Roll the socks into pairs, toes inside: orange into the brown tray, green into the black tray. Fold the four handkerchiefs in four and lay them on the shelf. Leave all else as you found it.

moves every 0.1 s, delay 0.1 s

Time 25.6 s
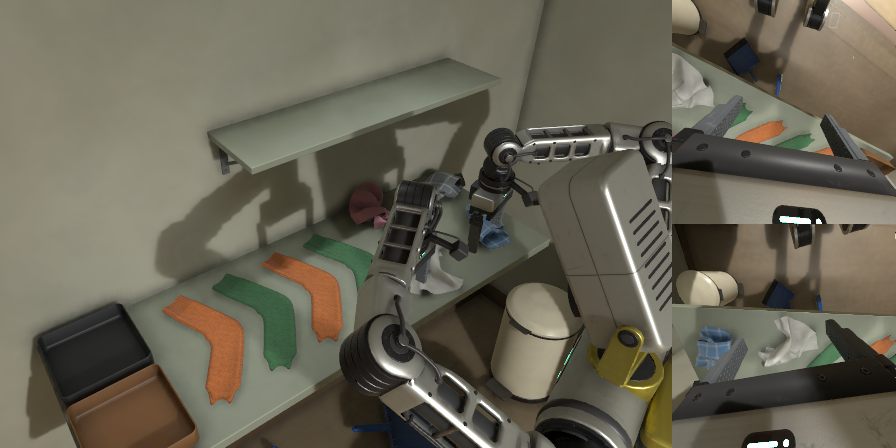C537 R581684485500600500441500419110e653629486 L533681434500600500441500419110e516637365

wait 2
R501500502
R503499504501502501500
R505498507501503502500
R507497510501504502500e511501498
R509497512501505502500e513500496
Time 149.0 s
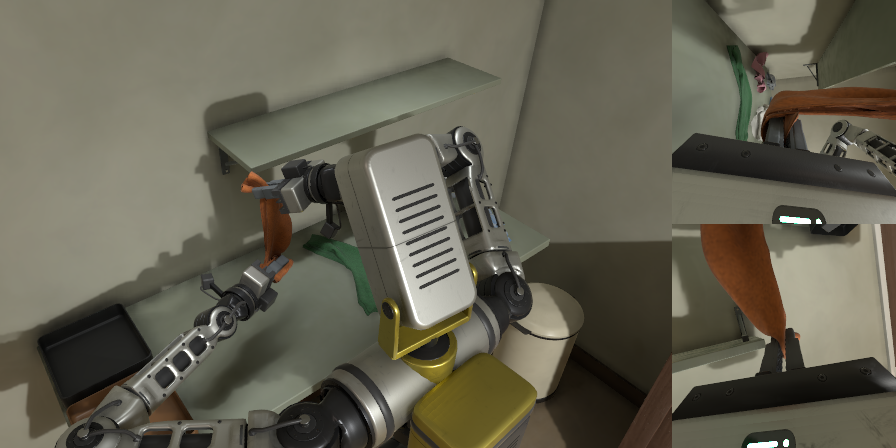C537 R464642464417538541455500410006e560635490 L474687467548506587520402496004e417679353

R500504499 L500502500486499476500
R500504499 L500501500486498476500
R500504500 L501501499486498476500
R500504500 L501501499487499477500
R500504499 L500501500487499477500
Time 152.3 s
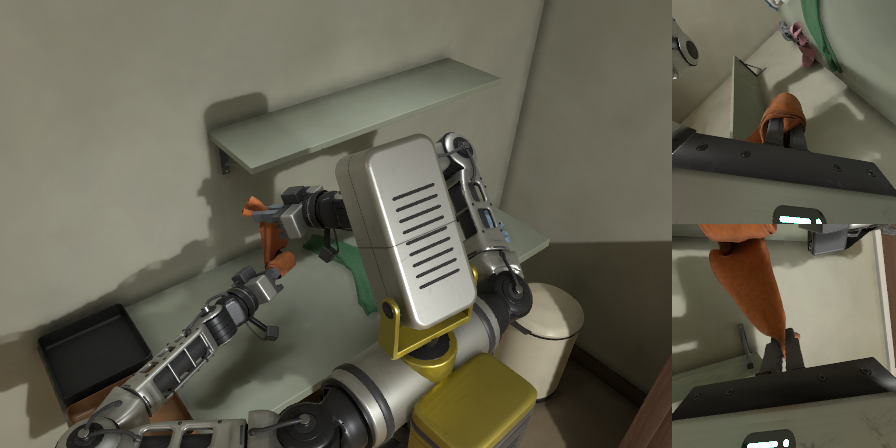C537 R462655463417538541455500410006e557640493 L474688467548505588439574529004e417680353

R500504500 L500500500487499477500
R500504500 L500500500487499476500
R500504500 L500501499487499476500
R500505500 L500501499486498477500
R500505500 L500501500486498477500
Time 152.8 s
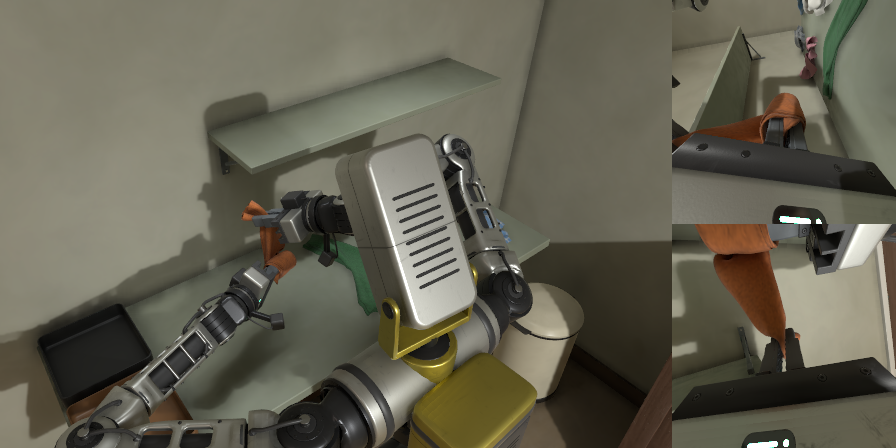C537 R462658463417538541456500410006e557641493 L474688467548506588474596508004e417679353

R500504500 L500500500487499476500
R499504499 L500500500487499476500
R499504499 L500500500488498478500
R500503500 L500501500493499486500
hold
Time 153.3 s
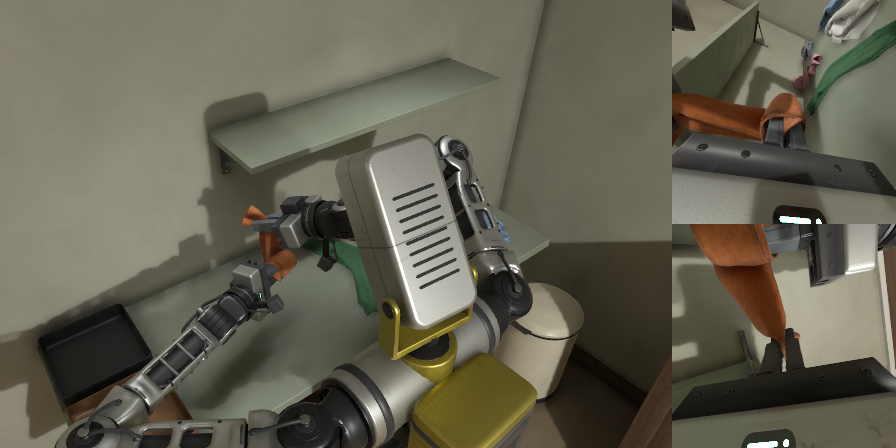C537 R462660463417538541456500410006e556642494 L474688467548505588512598487004e417680353

hold
hold
R500501500 L500500500494499490500
R500503500 L500500500488499480500
R500505500 L500500500487499477500
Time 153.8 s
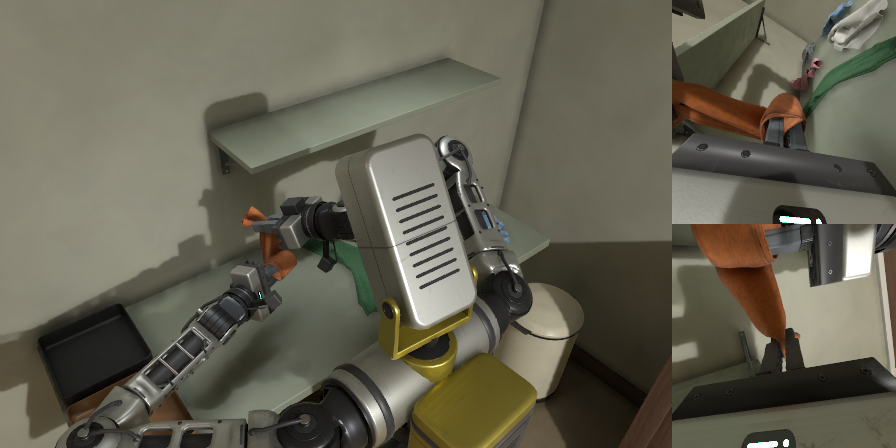C537 R462661463417538541456500410006e556643494 L474688467548506587527594479004e417679354

R500505500 L500500500487498476500
R500505500 L500501499486498476500
R501505499 L500501499486499476500
R501505499 L500500500487499476500
R500505500 L500500501487498476500
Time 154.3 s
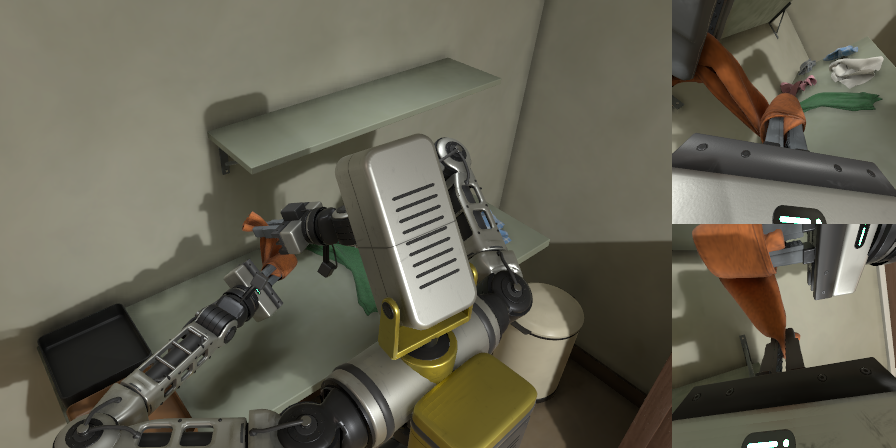C537 R462665463417538541455500410006e556644494 L474688467548506587568560459004e417677354

R500504500e499501500 L499500500486498476500e500492501
R500504500 L500500500486499476500
R501504500e500501500 L500500500487499476500e500489502
R500505500e499502501 L500501500487499477500e502485503
R500503500e500501501 L502501500490499482500e500507501
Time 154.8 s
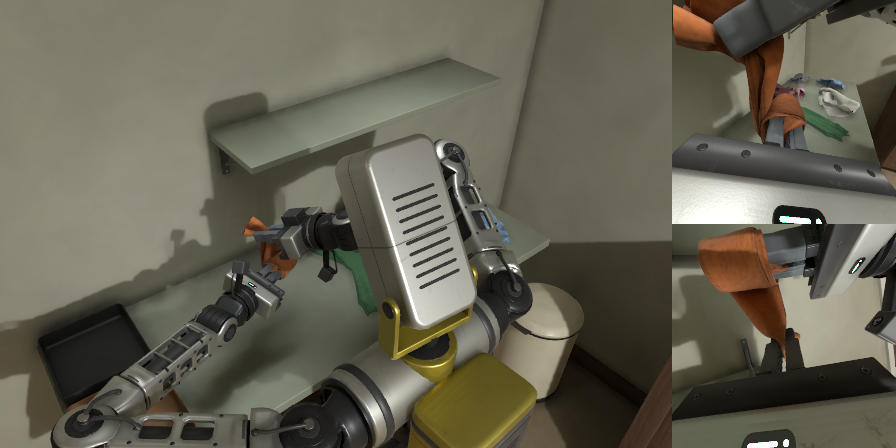C537 R462667463417538541455500410006e555645495 L474687467548506587585518451004e418671355

R501502500e499501500 L501501501493499487500e499536497
R500502499e500501501 L497502500494499489500e501545495
R500501499 L497501499494499489500
R500501500 L499500499495500491500e501508498
R501500500 L500500500
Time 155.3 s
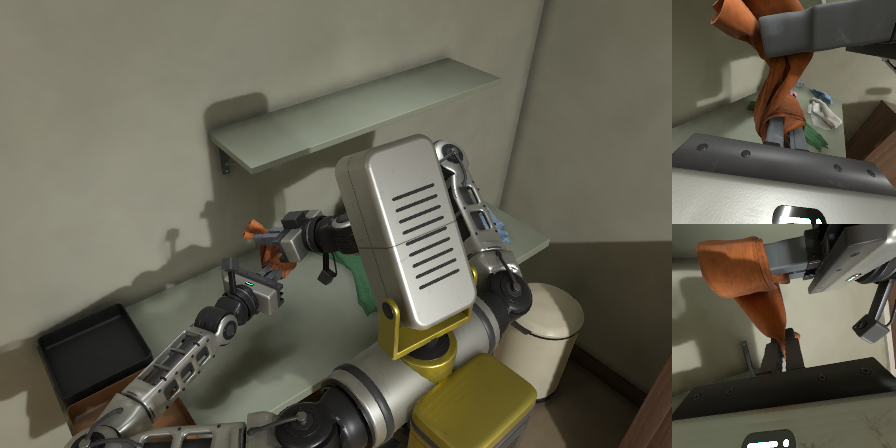C537 R462669463417538541456500410006e555646495 L474687467549506587587494452004e418685353

hold
hold
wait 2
R503500499
R506501497
R509502496
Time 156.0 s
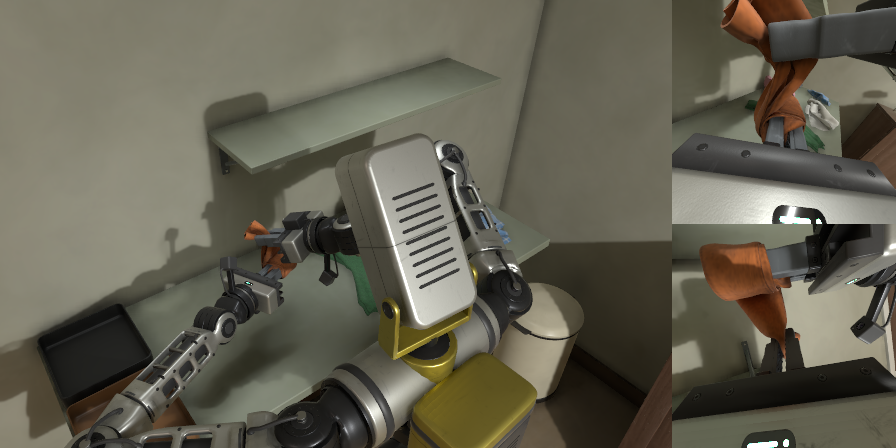C537 R463669463417538541456500410006e555646495 L474687467549506587587494452004e418685353

R511504495
R512505494
R511505494
R511506494
R512507494
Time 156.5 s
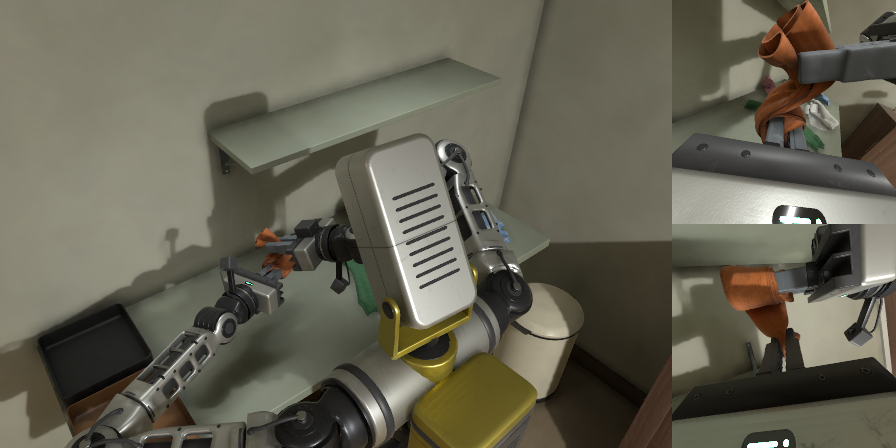C537 R470672459417537541456500410006e557646496 L474688467549506587587494452004e418685353

R512508494
R511508494
R511509494
R511509494 L498500501500499499500
R509508494
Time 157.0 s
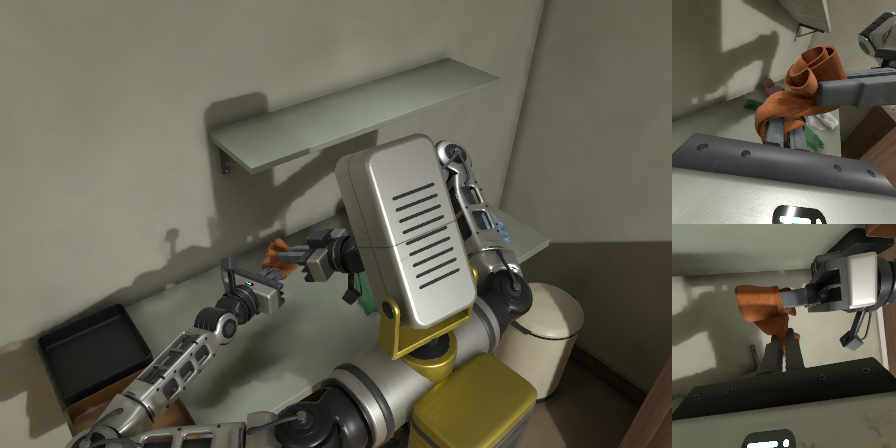C537 R475676457417537541455500411006e557646496 L475688467549506587587493452004e418684353

R507507495
R505505497500500499500
R503502498
hold
hold
R500503499
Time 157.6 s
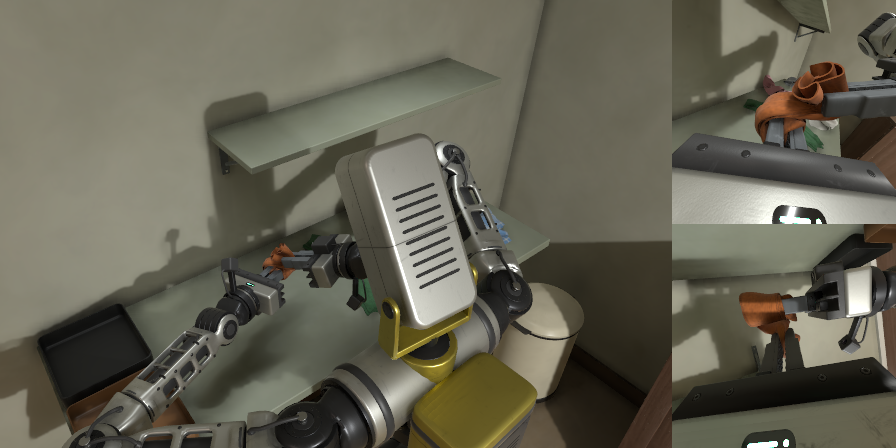C537 R476677457417536542455500411006e556647496 L475688467549506587587493452004e418684353

R498504501500500499507
R497505501
R498505500499500498510 L497499501e500502499
R499504500 L497498501e500503499
R499503501499500498496 L498499501e500504499
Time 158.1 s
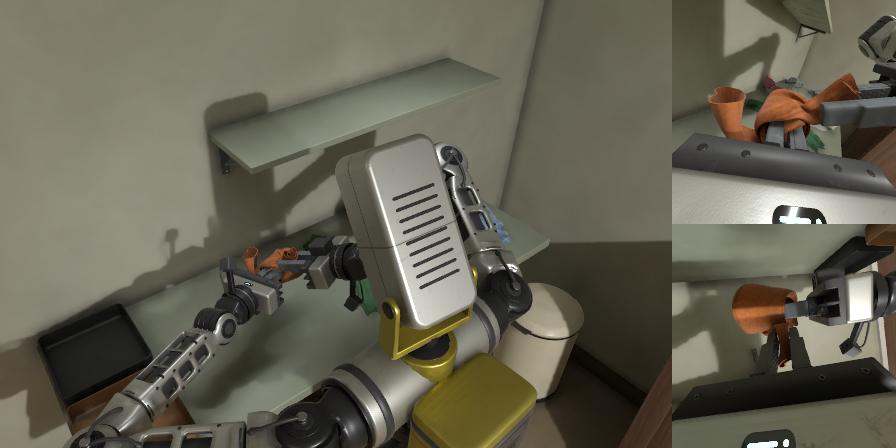C537 R474679457417538542455500411016e555648496 L473688467548506587587492452004e418685353

R499503501499500498500 L497499501e501503501
R500504500499500498500 L497499502e500505499
R500506500499500497500 L496500502e501508500
R500509500498500497500 L495500503e501509500
R500512500498501497500 L495500503e501508501
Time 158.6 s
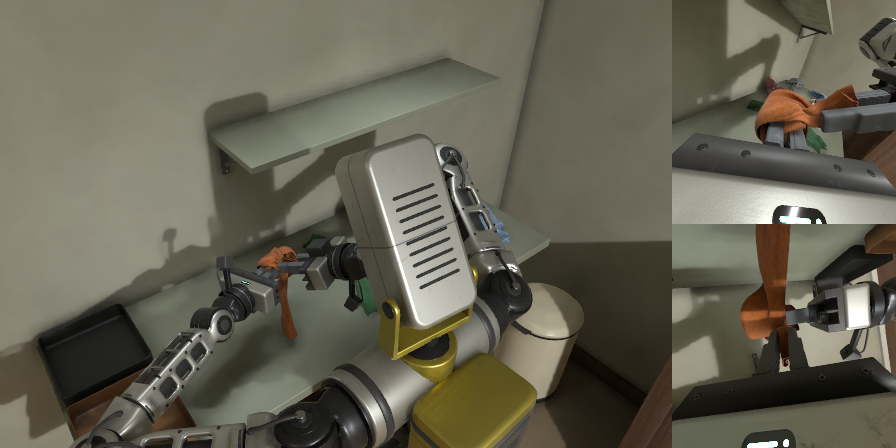C537 R474683457419543541455500411012e555648496 L471688469548505587588493452004e418688353

R500514500498500496500 L495500503e501507501
R500514500 L496499502e501506501
R500514500499500499500 L497500502e501505501
R500513500 L497500501e500501499
R499512501 L498500501
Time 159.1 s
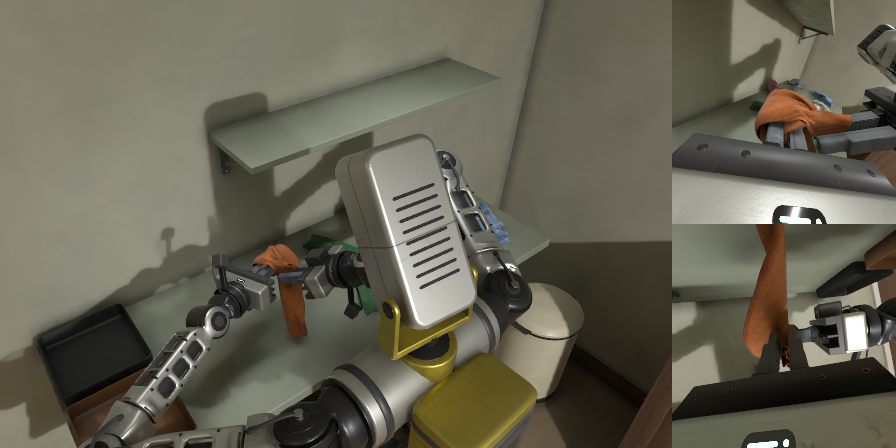C537 R474690457421546540455500411012e553652497 L469688469548505587588493452004e419691354

R499512500
R500513500 L499500501
R500512500
R500512500500500500503 L500500500
R501512499
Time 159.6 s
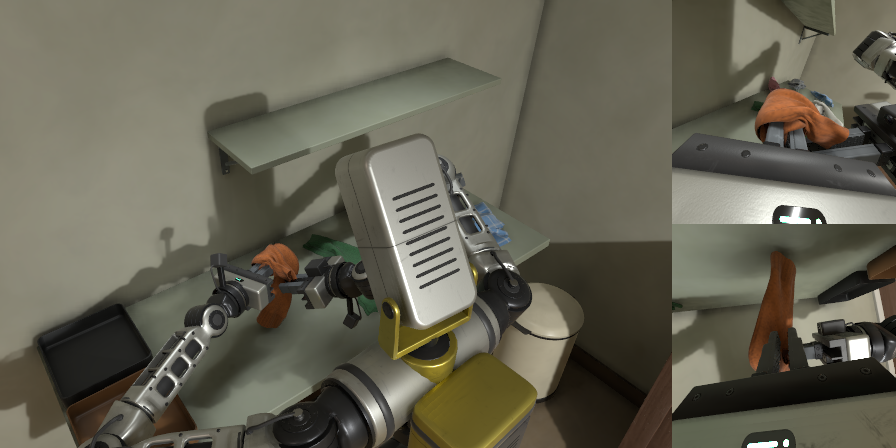C537 R474696457421546540455500411015e550656498 L469688470548505587588493452004e419691354

R502512499
R502510499
R501506499
R501503500
hold
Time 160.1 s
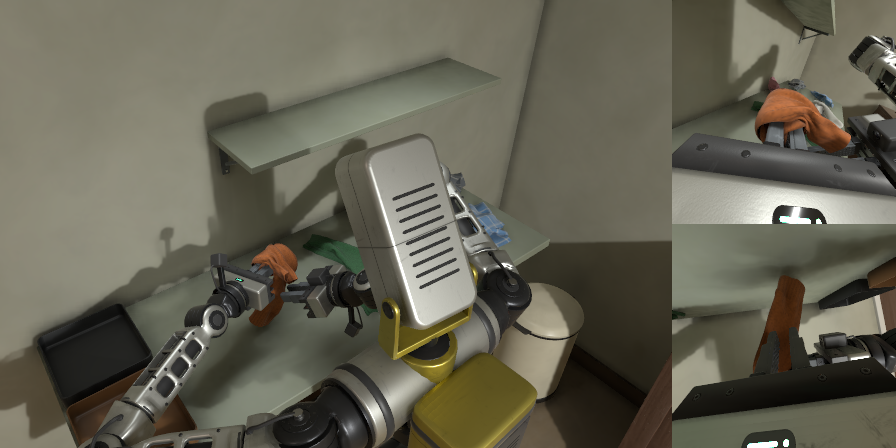C537 R475701457421546540455500411015e549658498 L469688470548505587588493452004e419691354

hold
hold
hold
hold
hold
